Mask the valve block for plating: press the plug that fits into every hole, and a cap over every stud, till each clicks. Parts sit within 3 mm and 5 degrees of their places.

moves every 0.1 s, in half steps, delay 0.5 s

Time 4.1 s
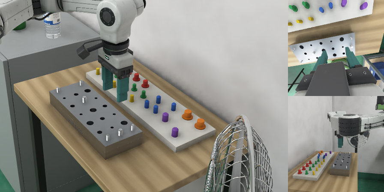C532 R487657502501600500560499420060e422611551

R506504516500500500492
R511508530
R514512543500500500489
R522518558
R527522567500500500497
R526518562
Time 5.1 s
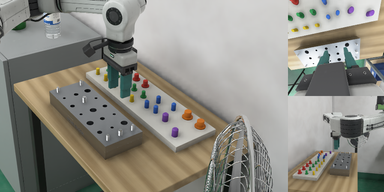C532 R491660513501600500560499420046e419613551

hold
hold
hold
hold
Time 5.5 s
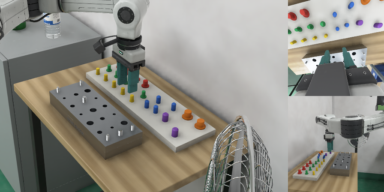C532 R495663523500600499560499420042e418612551

R501502507500500500503
R506506516500500500497
R514510531
R520512547500498500496
R527516567
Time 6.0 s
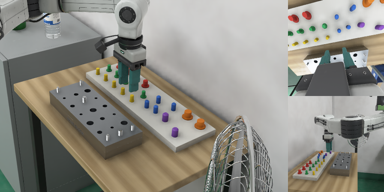C532 R496663524500600500560499420042e418613551

R532520581501500499491e514498498
R536524589e521496497
R534526587
R530524575
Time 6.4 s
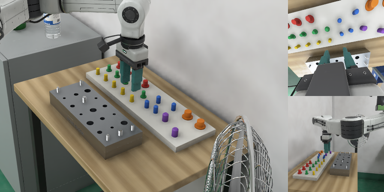C532 R498665530500600499560499420045e419613551

R522516558
R515508541
R510506526501500501503
R505502512
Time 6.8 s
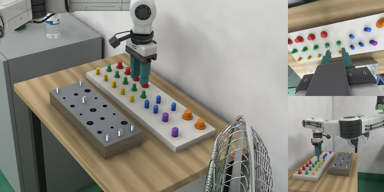C532 R505670548500600499560499420036e423613550

R501500504501500499500
hold
R500500500500500500495
hold
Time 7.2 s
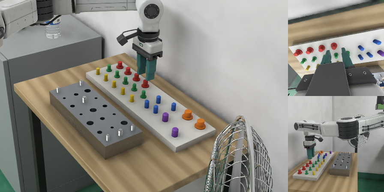C532 R509673558500600500560500420036e427614549

hold
hold
hold
R499502499
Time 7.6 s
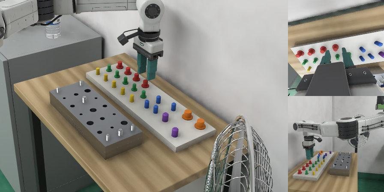C532 R509673558500600500560500420039e427614549

R499506499
R499512501
R497516503
R497522503
R499526501
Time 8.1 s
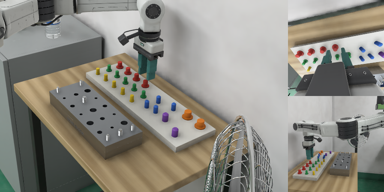C532 R509673558500600500560500420034e427614549

R501526499
R503522497
R500514497e500502500
R499508499
